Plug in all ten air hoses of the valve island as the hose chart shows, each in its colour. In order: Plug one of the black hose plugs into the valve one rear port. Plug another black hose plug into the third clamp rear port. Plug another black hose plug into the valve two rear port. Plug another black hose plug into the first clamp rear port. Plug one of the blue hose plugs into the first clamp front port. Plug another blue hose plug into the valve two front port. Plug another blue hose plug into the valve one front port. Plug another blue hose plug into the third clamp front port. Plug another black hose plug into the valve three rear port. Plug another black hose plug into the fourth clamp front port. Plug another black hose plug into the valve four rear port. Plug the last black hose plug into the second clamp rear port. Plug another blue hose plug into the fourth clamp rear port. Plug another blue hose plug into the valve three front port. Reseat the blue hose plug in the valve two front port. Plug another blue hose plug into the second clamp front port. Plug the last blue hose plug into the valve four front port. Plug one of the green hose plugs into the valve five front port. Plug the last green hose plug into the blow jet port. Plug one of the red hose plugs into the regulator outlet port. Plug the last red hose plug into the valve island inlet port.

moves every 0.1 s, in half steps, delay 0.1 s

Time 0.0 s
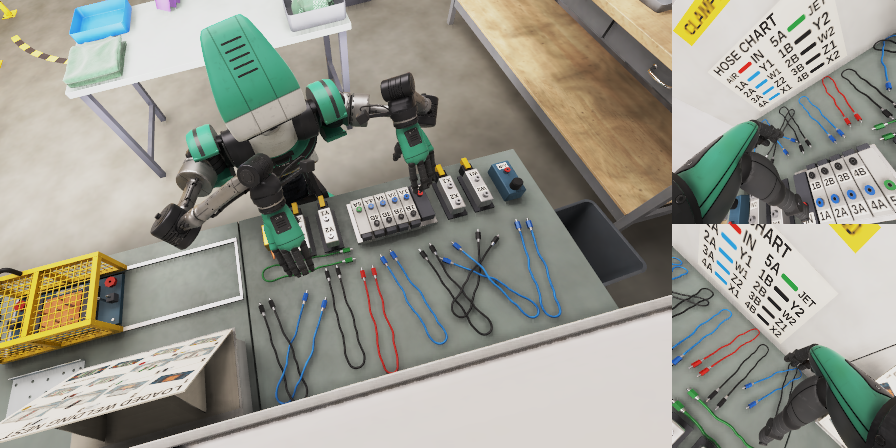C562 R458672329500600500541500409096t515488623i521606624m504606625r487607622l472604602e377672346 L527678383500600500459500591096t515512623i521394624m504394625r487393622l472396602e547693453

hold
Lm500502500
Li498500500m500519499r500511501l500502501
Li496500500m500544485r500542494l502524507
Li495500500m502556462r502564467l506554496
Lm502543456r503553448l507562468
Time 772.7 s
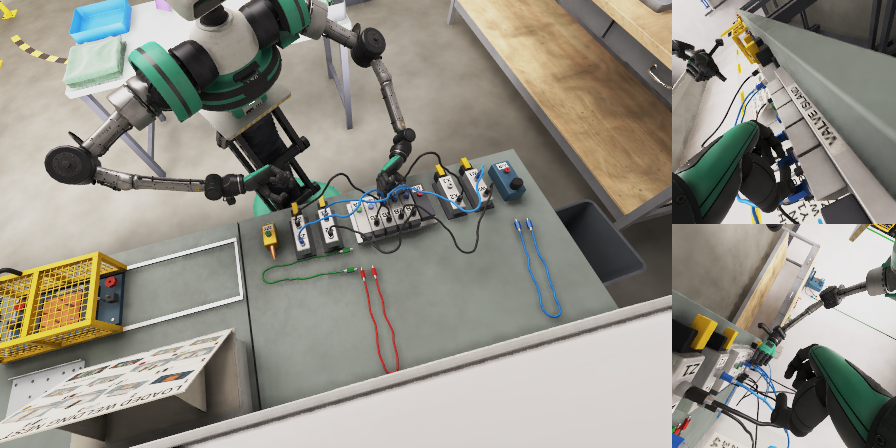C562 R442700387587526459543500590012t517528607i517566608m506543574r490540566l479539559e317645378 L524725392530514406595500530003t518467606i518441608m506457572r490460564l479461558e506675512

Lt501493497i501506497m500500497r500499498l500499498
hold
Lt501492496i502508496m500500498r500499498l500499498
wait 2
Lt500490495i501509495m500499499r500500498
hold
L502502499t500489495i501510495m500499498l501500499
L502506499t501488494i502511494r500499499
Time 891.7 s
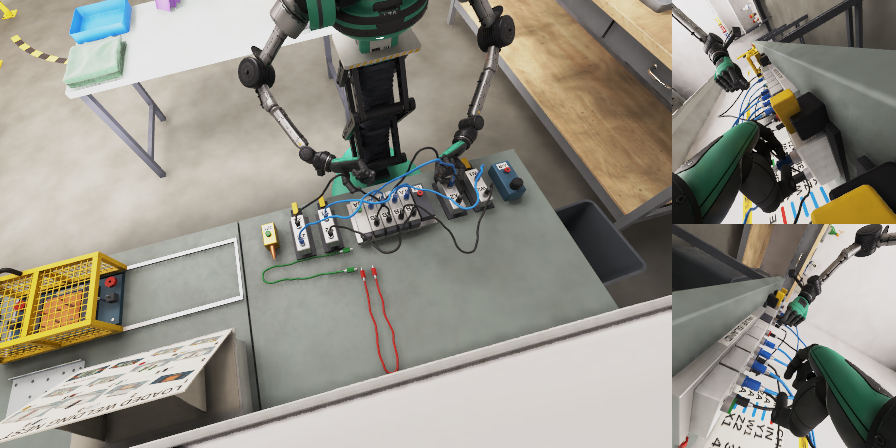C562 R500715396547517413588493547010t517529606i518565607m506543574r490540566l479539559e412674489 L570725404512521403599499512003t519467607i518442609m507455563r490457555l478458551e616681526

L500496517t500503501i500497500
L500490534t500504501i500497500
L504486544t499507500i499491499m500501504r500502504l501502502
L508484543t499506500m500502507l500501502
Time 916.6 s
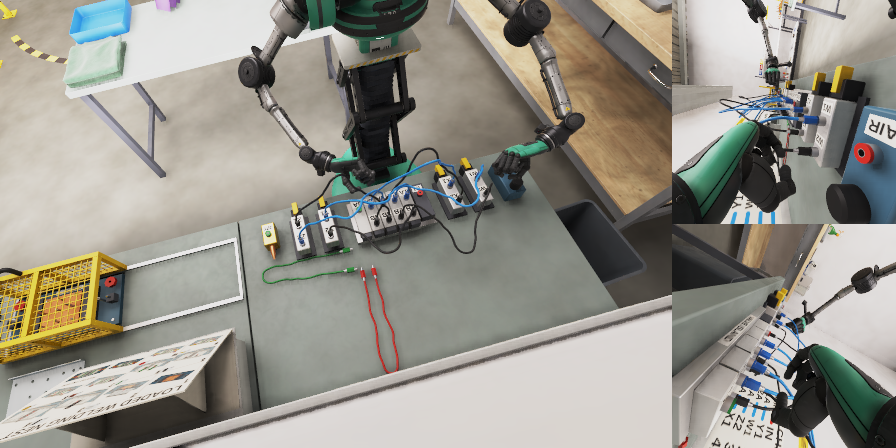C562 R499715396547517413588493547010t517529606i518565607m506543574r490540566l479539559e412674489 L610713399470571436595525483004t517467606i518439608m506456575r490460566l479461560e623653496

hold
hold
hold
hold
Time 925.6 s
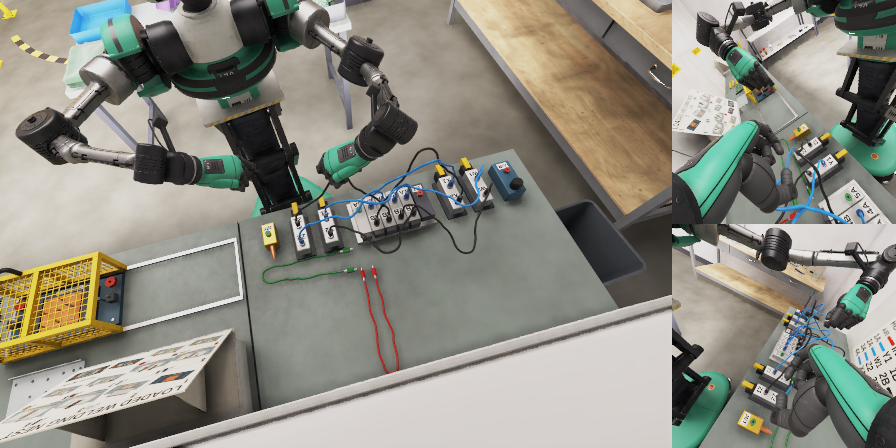C562 R415654365493597525596500527011t517528606i517566608m506543574r490540566l479539559e319621375 L479655366497598518599500514011t517472606i517434608m506457574r490460566l479461560e493632434

B508430510
B508432510
B507434509
B507437509
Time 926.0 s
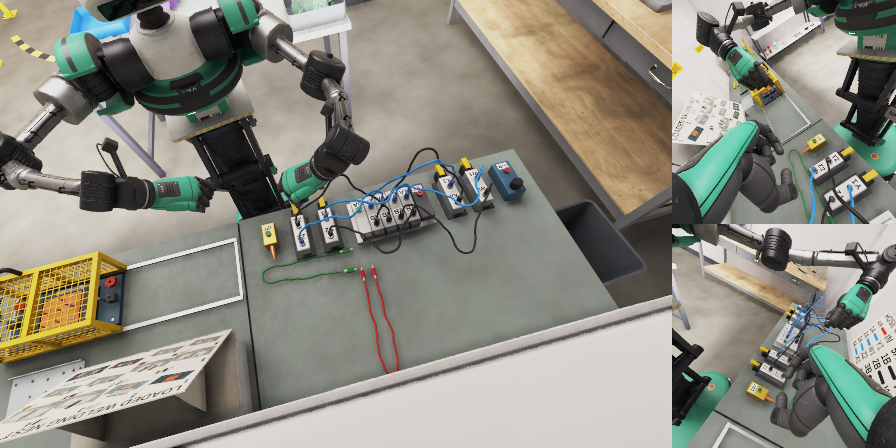C562 R393654352493597525596500529011t517528606i517566608m506543574r490540566l479539559e298621360 L458655355497598517599500517011t517472606i517434608m506457574r490460566l479461560e469632424

B507440508
B506443508
B506446507
B506449507
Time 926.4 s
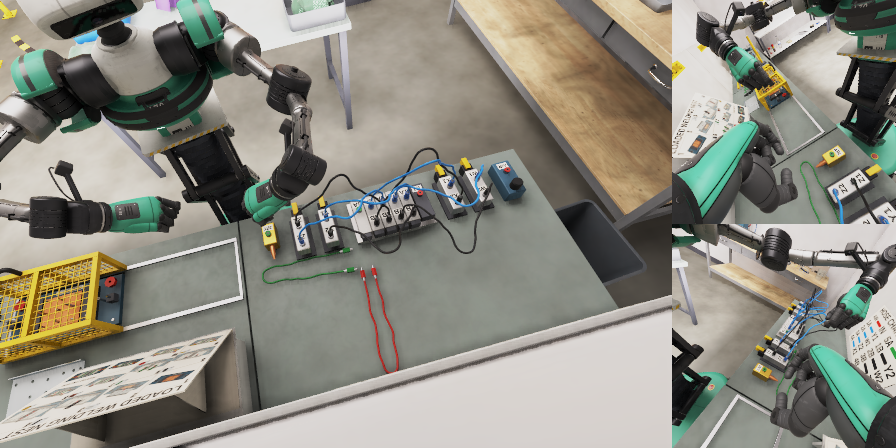C562 R376654341492597525595500531011t517528606i517566608m506543574r490540566l479539559e280621346 L440655345496598517598500519011t517472606i517434608m506457574r490460566l479461560e450632414

B505453506
B504457506
B504462506
B504466505
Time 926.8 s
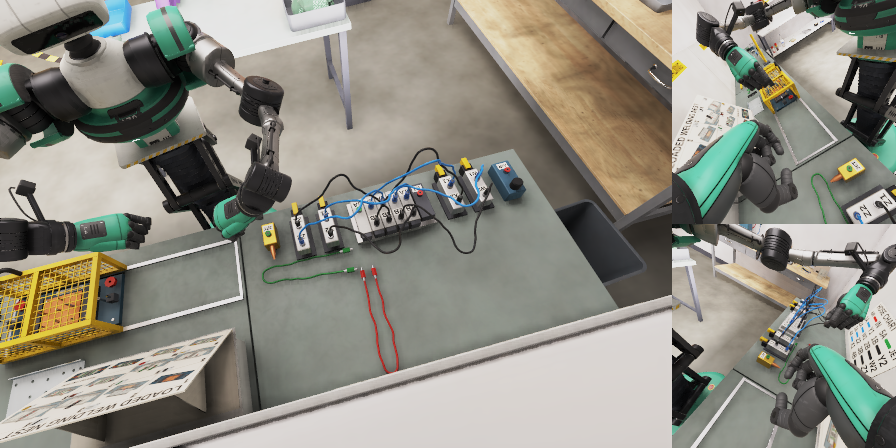C562 R362654332492597525594500533011t517528606i517566608m506543574r490540566l479539559e266621336 L426654337496598517598500521011t517472606i517434608m506457574r490460566l479461560e435632407

B503470504
B503475503
B502480503
B502485502
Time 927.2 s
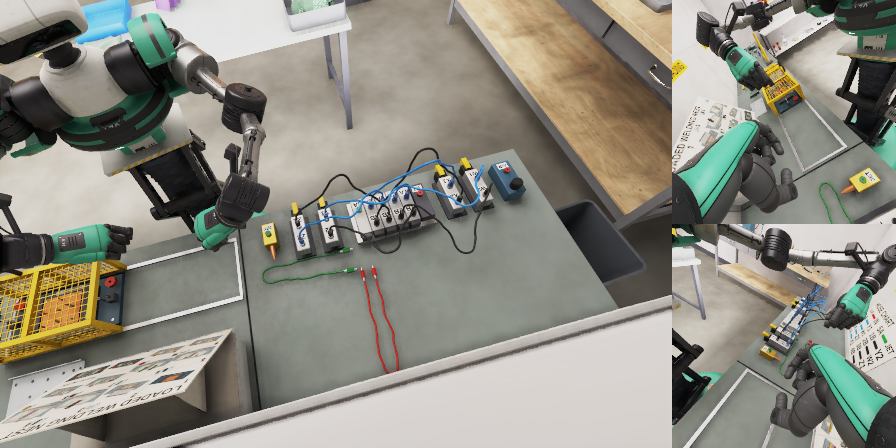C562 R355654327491597525594500534011t517528606i517566608m506543574r490540566l479539559e260621331 L419654333496598517598500522011t517472606i517434608m506457574r490460566l479461560e428632403

B501489502
B501494501
hold
hold
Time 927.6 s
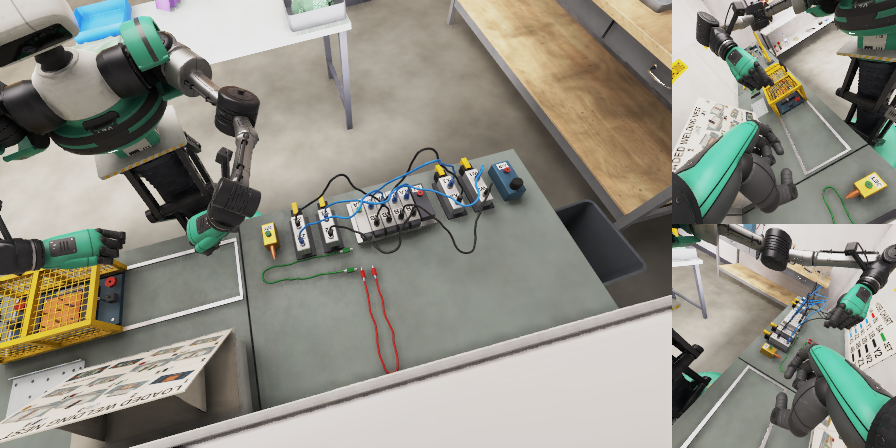C562 R352654325491597525594500534011t517528606i517566608m506543574r490540566l479539559e256621328 L416655331496598517597500522011t517472606i517434608m506457574r490460566l479461560e424632401

hold
R500504500e502514499 L500504500
R500514500e505540497 L499514498e497524495
R499528498e508568494 L499528498e494546492
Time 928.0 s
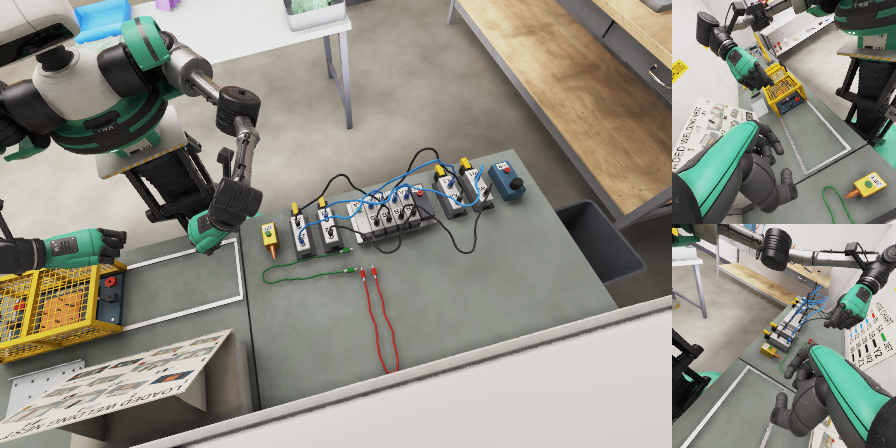C562 R353655325491597524594500534011t517528606i517566608m506543574r490540566l479539559e257624327 L417655331496598517597500522011t517472606i517434608m506457574r490460566l479461560e424633401

R500542500e508586494 L500542500e496564491
R502548499e508588494 L502548499e501562494
R500554500e508586494 L500554500e505560497
R500546500e508572494 L500546500e508552497
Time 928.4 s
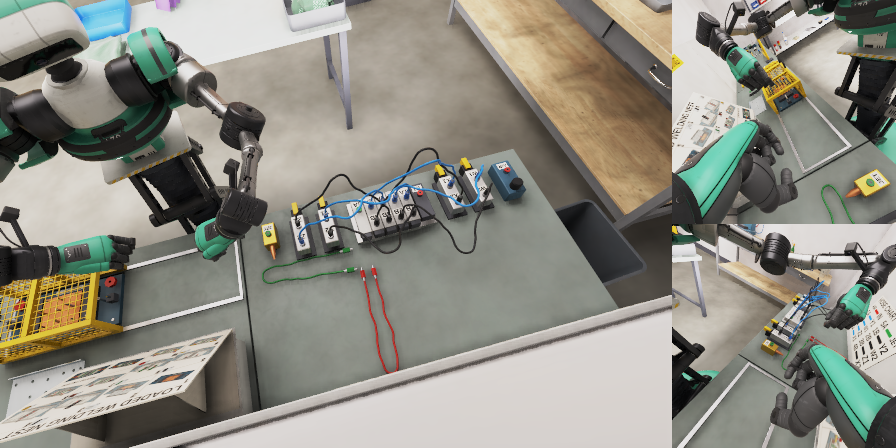C562 R353666325491597525594500534011t517528606i517566608m506543574r490540566l479539559e258641326 L417666331496598517597500522011t517472606i517434608m506457574r490460566l479461560e424646399

R500540500e507564493 L500540500e509548499
R500540500e507564493 L501540502e510550498
R500544500501500502500e507568493 L500544500501500502500e510552498
R500548500e507572493 L500548500e510556498
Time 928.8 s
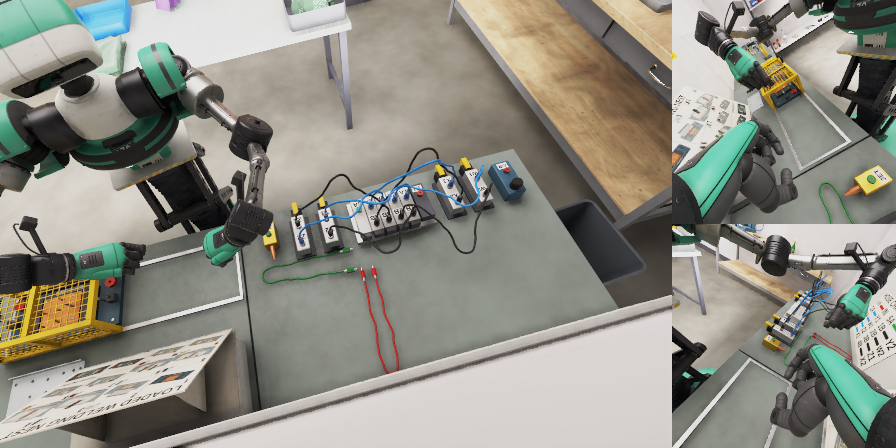C562 R353674325491596525594500534011t517528606i517566608m506543574r490540566l479539559e259654325 L417675331496598517597500522011t517472606i517434608m506457574r490460566l479461560e426656399

R500548500e507572493 L500548500e510558498
R500546500e505568494 L501546502e510556498
R501538502e507560493 L500538500e510550498
R499540503e507562493 L498540501e510550498
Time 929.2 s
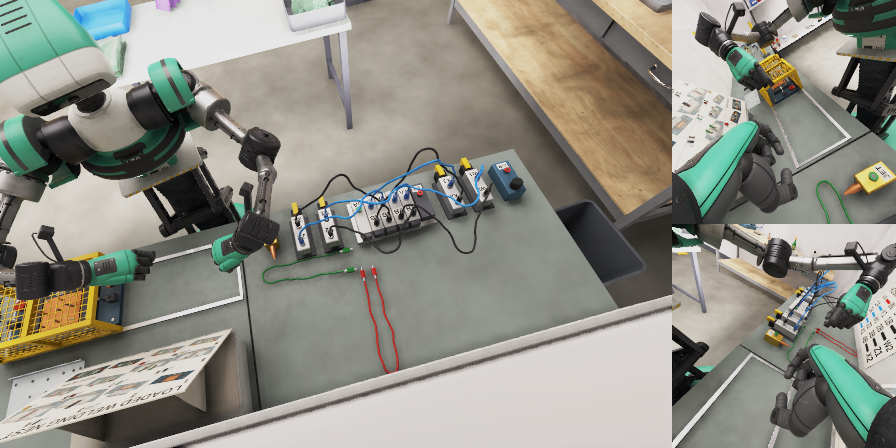C562 R353684325491596525594500534011t517528606i517566608m506543574r490540566l479539559e261668324 L417684331495598518597501522011t517472606i517434608m506457574r490460566l479461560e428667399

R498540501e507562493 L498540501e510552498
R500540500e507562493 L500540500e513552498
R500540500e509566492 L500540500e513552498
R499540503e510568490 L499538503e515552497
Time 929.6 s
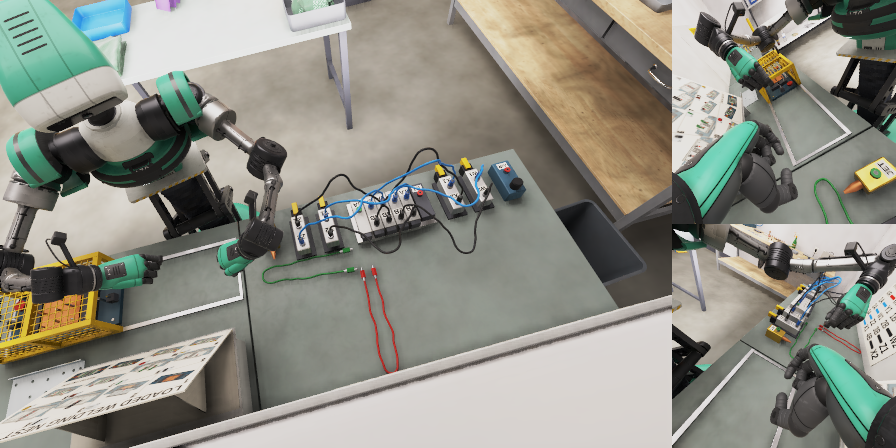C562 R353692325491596525594500534011t517528606i517566608m506543574r490540566l479539559e262681322 L417692331495598518597501522011t517472606i517434608m506457574r490460566l479461560e431678399

R499530503e512566489 L499530503e514550495
R498516501499500498500e514552493 L499514503499500498500e511536495
R498502501
L498496501
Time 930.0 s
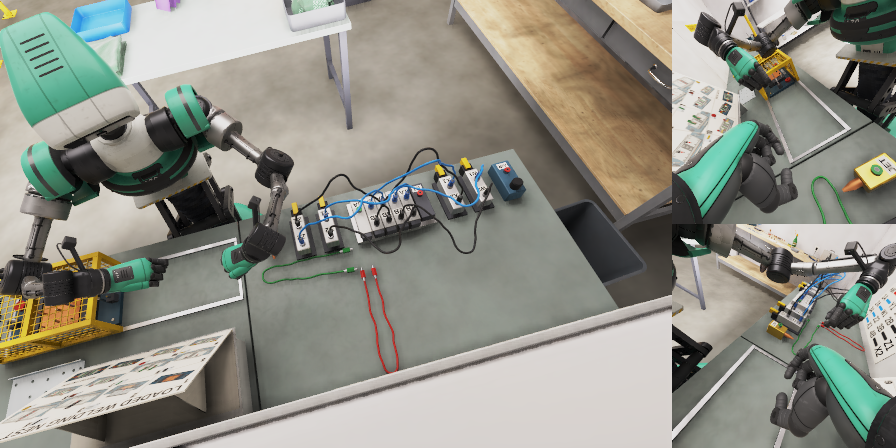C562 R353696325491597525594500534011t517528606i517566608m506543574r490540566l479539559e264691320 L417696331496598517597500522011t517472606i517434608m506457574r490460566l479461560e433685398

hold
hold
hold
L500524500e508504511
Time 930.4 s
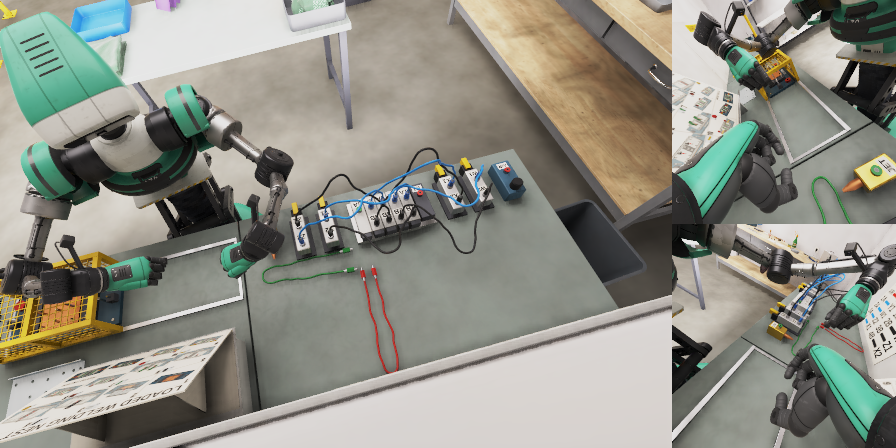C562 R352696326491597524594500534011t517528606i517566608m506543574r490540566l479539559e264691321 L416696331496598517597500522011t517472606i517434608m506457574r490460566l479461560e433685398

L497546502497500499500e514508524
L496570505e521514537
R501500502 L496584505494500499500
L496598505494500499500
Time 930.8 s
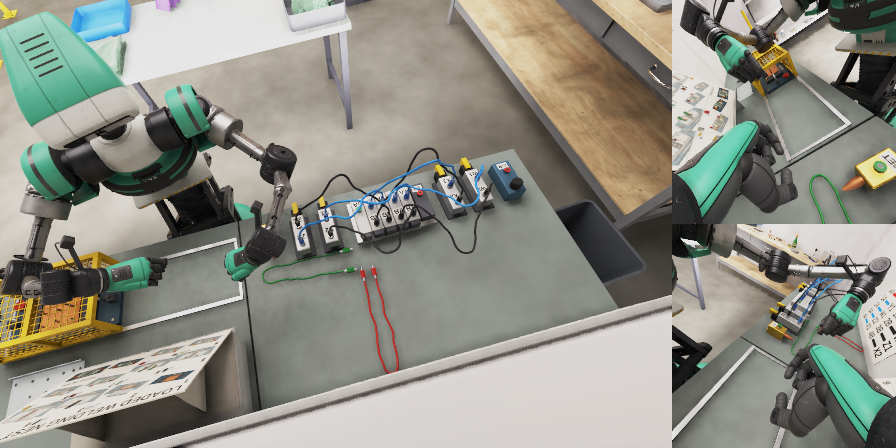C562 R352696326491597525594500534011t517528606i517566608m506543574r490540566l479539559e264691321 L416708332497599515597500522011t517472606i517434608m506457574r490460566l479461560e436688404

L493598505493500500500
L492596506e502536530
L492594506494500499500
L492584506494500499500
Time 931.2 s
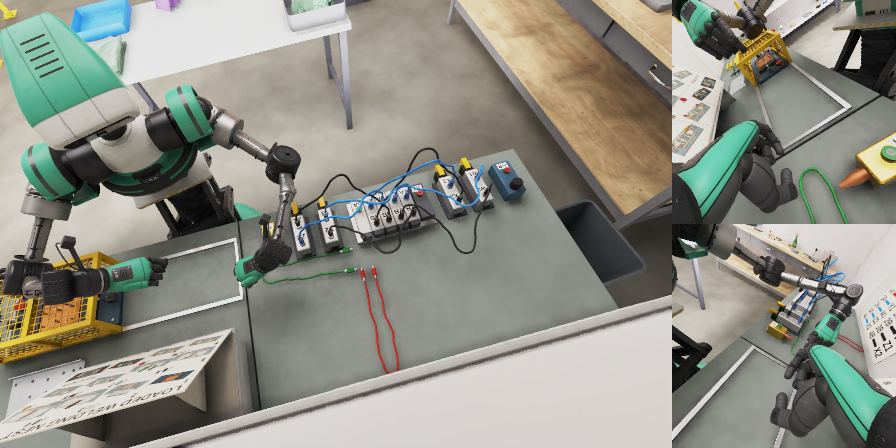C562 R353696325491597524594500534011t517528606i517566608m506543574r490540566l479539559e265691321 L414728332497599512597500522011t517472606i517434608m506457574r490460566l479461560e436695409

L493574505494500499500
L497554502
L497538502
L498518501
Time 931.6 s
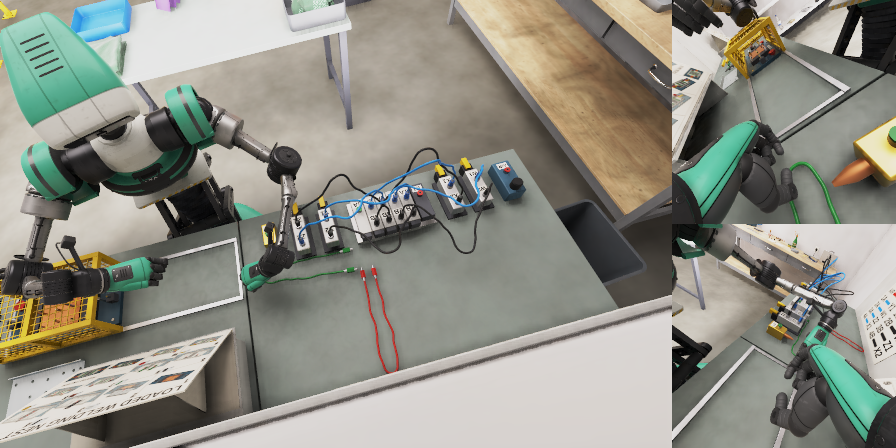C562 R353696325491597525594500534011t517528606i517566608m506543574r490540566l479539559e264691321 L414740333498600509598500522011t517472606i517434608m506457574r490460566l479461560e435700412

hold
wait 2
L498502501
L498506501497502499500
L499512503496502498500
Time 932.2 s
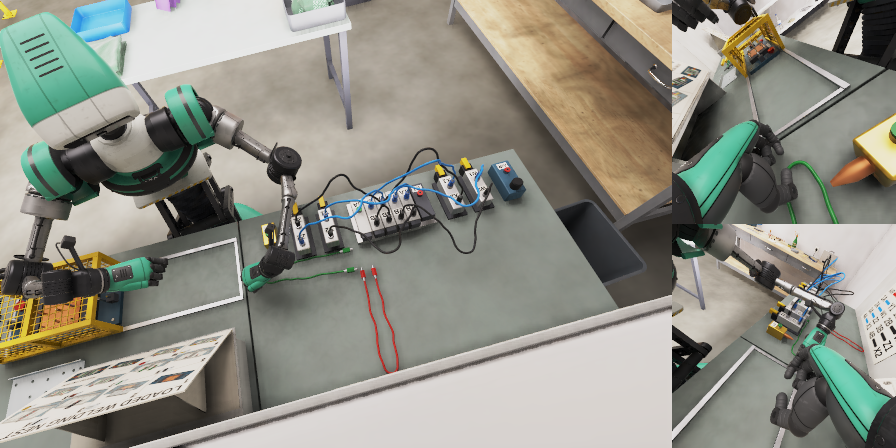C562 R352696325491597525594500534011t517528606i517566608m506543574r490540566l479539559e264691321 L413741333498600509598500522011t517472606i517434608m506457574r490460566l479461560e435701413

L501512502494500499500
L501512502
L500512500497500499500
L498512501497500499500
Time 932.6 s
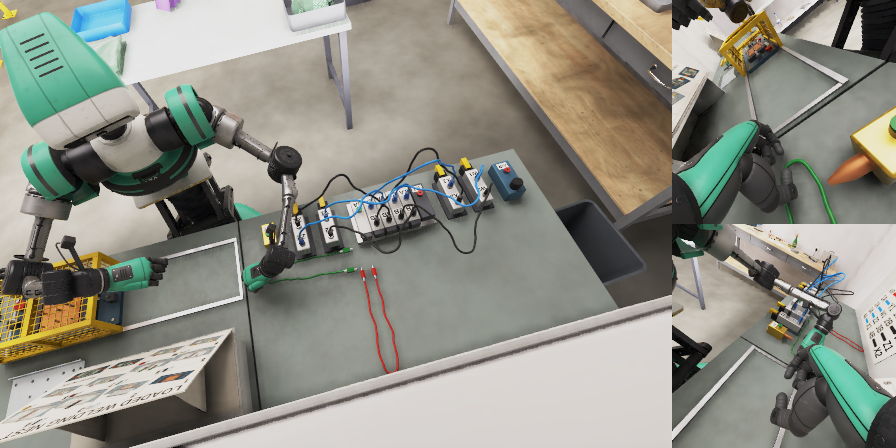C562 R352696325491597525594500534011t517528606i517566608m506543574r490540566l479539559e264691321 L413743333498600506598500522011t517472606i517434608m506457574r490460566l479461560e435702414

L498512501497500499500
L501510502
L500508500
L498508501
